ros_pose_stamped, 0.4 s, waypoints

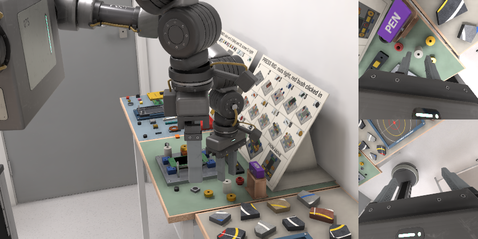R 487 -385 342, 0 0 -100, 0 -100 0, 110. L 566 59 58, 0 0 -100, -70 -71 0, 34. Base. Camera 495 -1078 699, -4 92 -39, 100 2 -5
right_pose: {position: {x: 0.4873, y: -0.3846, z: 0.3417}, orientation: {x: 1.000, y: 0.000, z: 0.000, w: 0.000}}
right_gripper: {position: 0.1100}
left_pose: {position: {x: 0.5658, y: 0.0593, z: 0.0584}, orientation: {x: -0.925, y: 0.380, z: -0.001, w: 0.000}}
left_gripper: {position: 0.0340}
base: {forward: 0.0000, left: 0.0000, turn_left: 0.000}

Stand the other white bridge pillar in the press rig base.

right_pose: {position: {x: 0.4873, y: -0.3849, z: 0.3415}, orientation: {x: 1.000, y: 0.000, z: 0.001, w: 0.000}}
left_pose: {position: {x: 0.5652, y: 0.0566, z: 0.0326}, orientation: {x: -0.926, y: 0.377, z: -0.001, w: 0.001}}
